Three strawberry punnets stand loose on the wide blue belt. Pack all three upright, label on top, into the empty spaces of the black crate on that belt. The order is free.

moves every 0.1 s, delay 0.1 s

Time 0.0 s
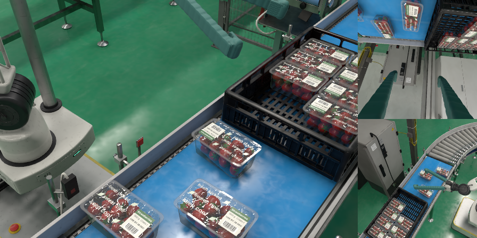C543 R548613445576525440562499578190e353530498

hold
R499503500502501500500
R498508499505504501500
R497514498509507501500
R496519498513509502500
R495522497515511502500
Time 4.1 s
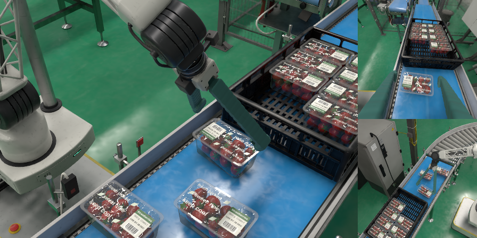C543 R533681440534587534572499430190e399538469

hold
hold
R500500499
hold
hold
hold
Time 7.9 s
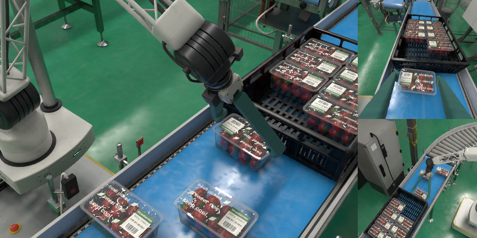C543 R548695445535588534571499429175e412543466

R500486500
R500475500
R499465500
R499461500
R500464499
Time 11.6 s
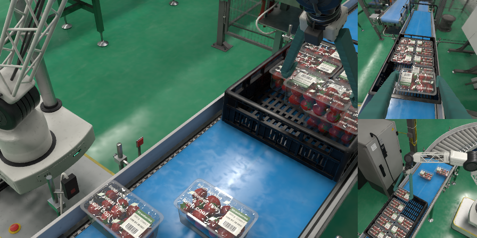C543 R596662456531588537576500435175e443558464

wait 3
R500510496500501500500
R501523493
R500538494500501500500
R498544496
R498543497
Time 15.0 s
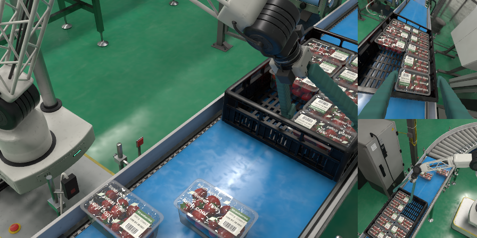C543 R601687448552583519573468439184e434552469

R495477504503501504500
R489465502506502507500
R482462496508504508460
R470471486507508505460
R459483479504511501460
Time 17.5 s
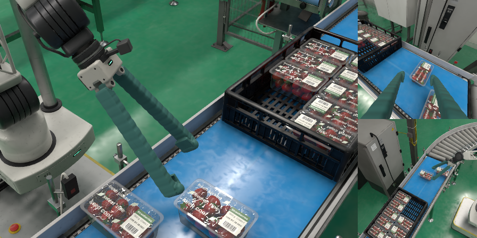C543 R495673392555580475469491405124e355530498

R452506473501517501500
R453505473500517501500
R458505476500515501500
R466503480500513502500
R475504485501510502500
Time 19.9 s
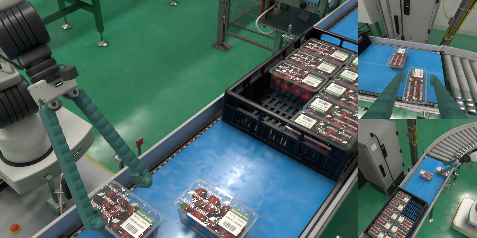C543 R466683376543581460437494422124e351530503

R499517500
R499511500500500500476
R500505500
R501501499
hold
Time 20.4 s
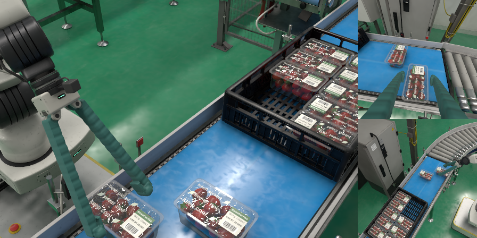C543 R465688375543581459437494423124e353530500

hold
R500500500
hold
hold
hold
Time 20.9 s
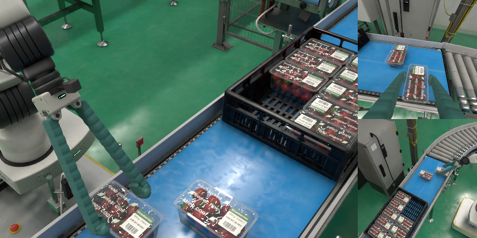C543 R465688375542581459437494423107e353530500

R500494500
R500487500
R501475501
R501466502
R502461503
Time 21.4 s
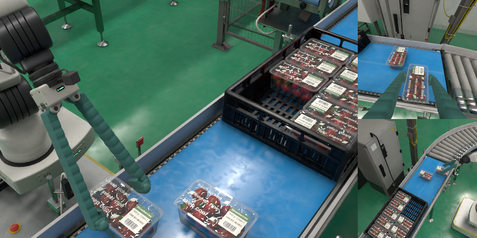C543 R466679376542581460437494423107e350530504

R503464503
R503473503
R502482502
R501492501
hold
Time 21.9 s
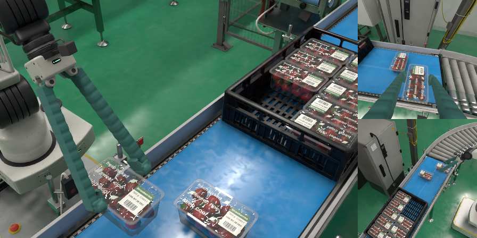C543 R467667377542581459437494423107e345530509

hold
hold
R505488506
R512479512
R522477521
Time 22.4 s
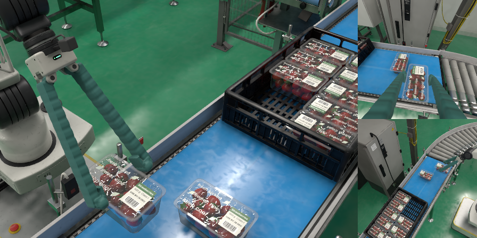C543 R469663379542581459436494423107e343531510

R531483529
R534489535
R534496536501499498500
R534500535
R535501535
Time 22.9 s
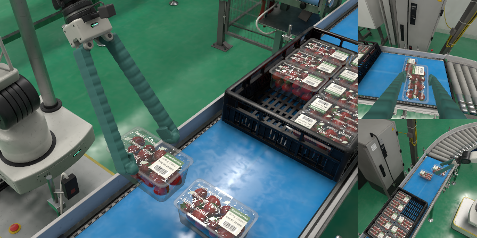C543 R486658396541580456435492424107e341531507

R535502536
R537501537
R538502539
R539502540
R539501540502499499500
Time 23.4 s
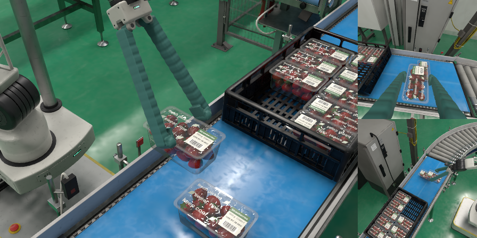C543 R506658416541580456435492424107e349530500

R540502541
R540502541
R540502540
R540501540
R540502540502499499500
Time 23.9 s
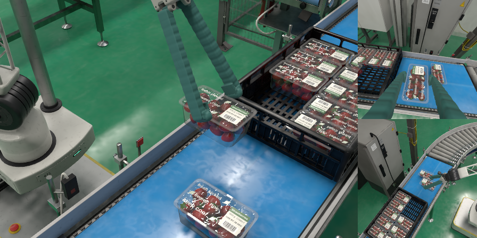C543 R528659437541580457435492424107e365530497

R540501539
R540501539
R540501539502499499500
R540501540
R540501540
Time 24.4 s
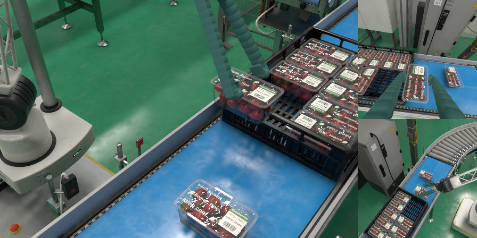C543 R550660459541581457434493425107e385533499

R540501539
R539501538501500499500
R535501534
R530502529
R521501521
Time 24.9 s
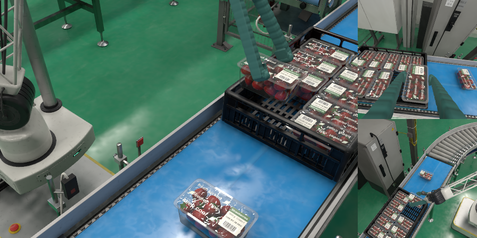C543 R570661478540581457434493425107e406537506

R512500513
hold
R501499501
hold
hold
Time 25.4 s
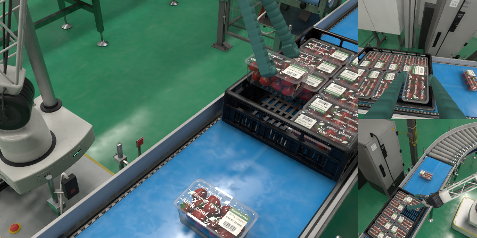C543 R573661481541581458434495425107e408538507

hold
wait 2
R498510499
R497524497
R498538496
R497543497
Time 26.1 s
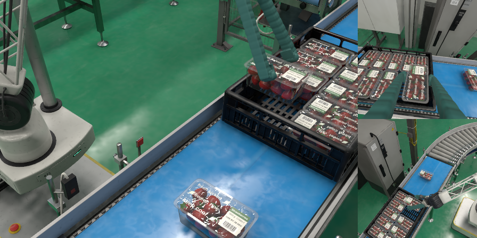C543 R573669481542580458434495425107e410539507

R497542498
R497536499
R498531499
R498526499
R498518499
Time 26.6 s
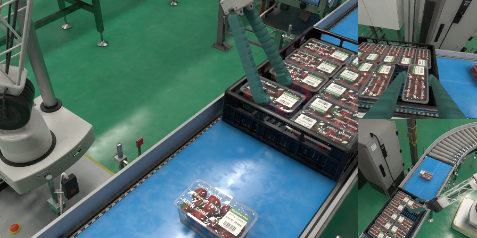C543 R572690480542581458434494425107e417542508

R499512499500500500514
R499505500500500500507
hold
hold
R500500499499500501500
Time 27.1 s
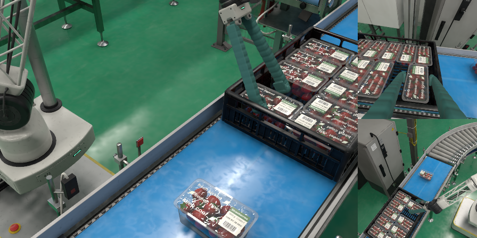C543 R571694480542580458434494425118e419542508

R501496499494500506500
R502492500489500511500
R503491501486500513500
R503491499485501513500
R500491498484501513500
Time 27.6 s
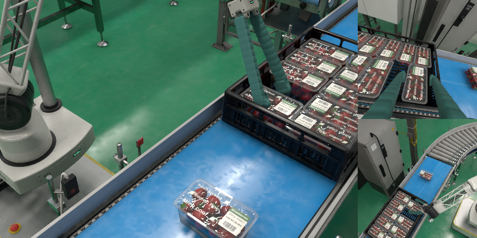C543 R572691479530578446437473427114e432548515

R496492495484500512500
R491493490487500509500
R488495485491500506500
R490496488
R494498494
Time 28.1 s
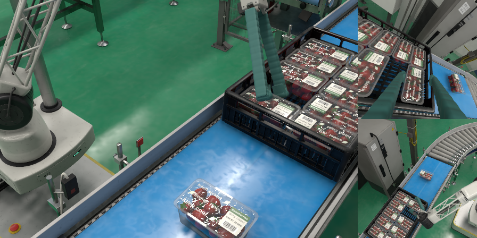C543 R569687475517570430444449435114e440553520

R497499497
hold
hold
R503489503502501498500
R506476505504500496500
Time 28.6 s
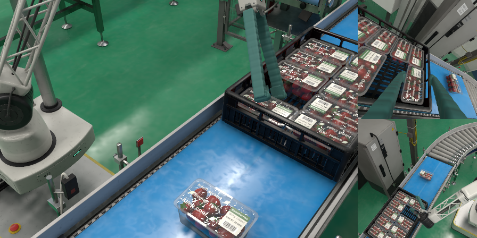C543 R568687474517569430444449435114e439553520

R503463501507500494500
R499459492509500493510
R489468474507499494500
R479484458505499495500
R474494451504500496500
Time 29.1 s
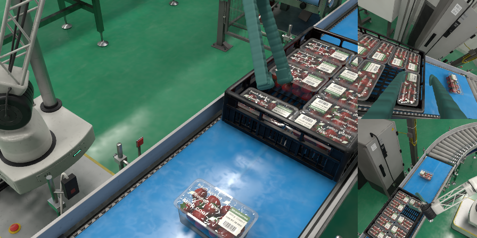C543 R567670468525575439440463430115e420543509

R474496450503500496500
R475498450503499497500
R474499450503499497500
R474502451503500497500
R474504451503500497500
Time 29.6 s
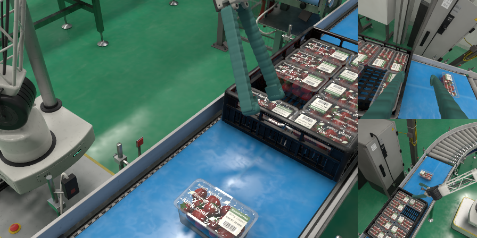C543 R553669441531577445438472426124e400536498

R474506451503500496500
R474506450502501496500
R475507451502500497500
R475507451503500497500
R474506452503500497500
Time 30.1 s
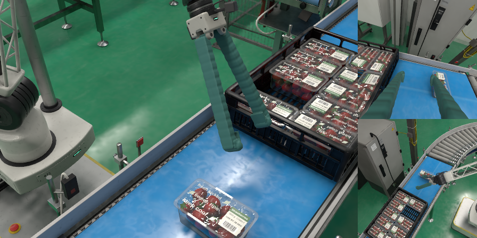C543 R539673414537579451438482424124e386533490

R475506453502501497500
R476507454502501497500
R477507455502500497500
R477506458502500497500
R480505462501501498500
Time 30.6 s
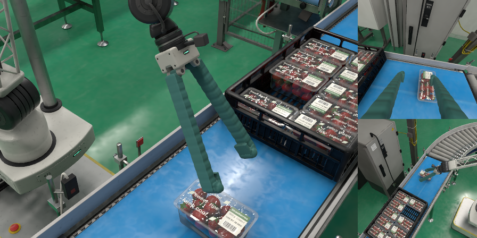C543 R527676389543579457438491422124e379532485

R485504471501501499500
R490503481
R494501490499501500500
hold
hold
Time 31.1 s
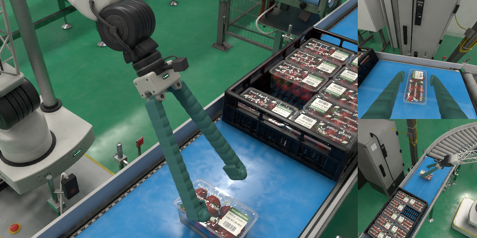C543 R521678378545579458437495422124e379532483

hold
hold
hold
hold
R499509500
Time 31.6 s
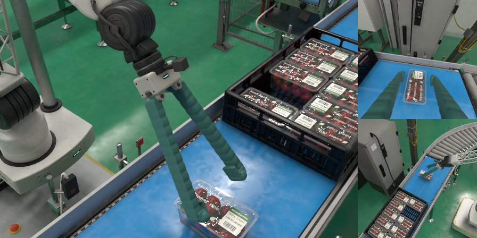C543 R521678378545579457437494423124e379532483

R499519499
R499524499
R499522499
R499517499
R500511499500500500475
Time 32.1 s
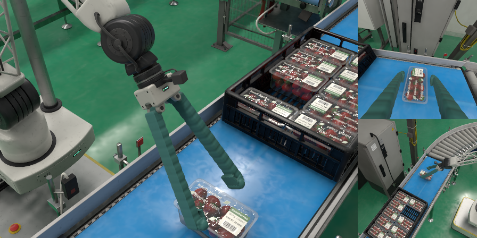C543 R520688377545579457437494423124e383533480

hold
R500502500
hold
hold
hold
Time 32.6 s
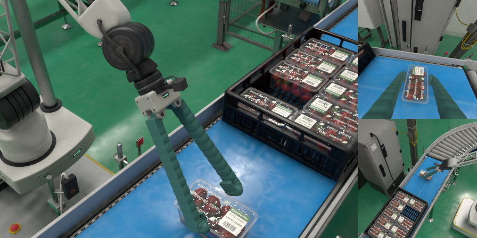C543 R520690377545579457437494423108e384533479

hold
R500500499500500500492
hold
hold
R500494500
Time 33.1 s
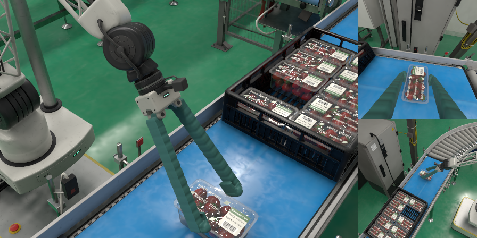C543 R520690377545579457437494423107e384533479

R501486501
R501474501
R502466501
R501461503
R502463503
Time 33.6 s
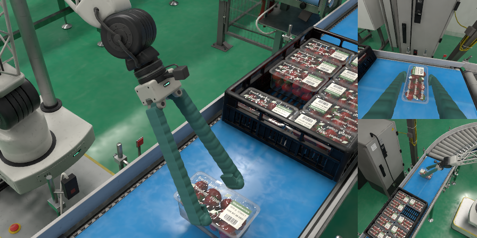C543 R521679378544579458437494423107e379532483

R502472503
R502483503500500499500
R501492502
hold
hold
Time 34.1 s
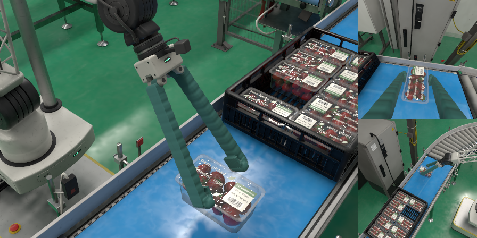C543 R522669379545579458437495423107e375532485

hold
R503488506
R507479514
R515476527
R522481538500500500500
